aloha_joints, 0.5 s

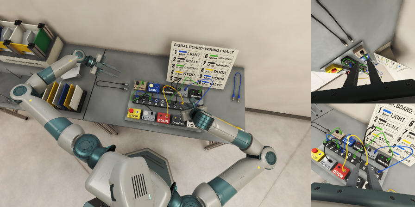R joints 78 35 -67 135 -115 86 -130, 530 -31 208, 41 41 -81, 70 -71 0, 24. L joints 80 88 -89 99 -41 58 -102, 533 449 156, 30 -73 -61, 93 9 35, 28. Torso joints 713. Base. Camera 150 -52 1157, 30 17 -94, 50 -87 0
[1.390, 1.533, -1.549, 1.721, -0.714, 1.014, -1.782, 0.22, 1.356, 0.606, -1.173, 2.348, -1.999, 1.498, -2.268, 0.19, 0.713, 0.000, 0.000, 0.000]

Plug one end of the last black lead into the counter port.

[1.278, 1.488, -1.700, 1.496, -0.482, 1.052, -1.749, 0.22, 1.467, 0.638, -1.088, 2.327, -1.821, 1.536, -2.293, 0.19, 0.714, 0.000, 0.000, 0.000]
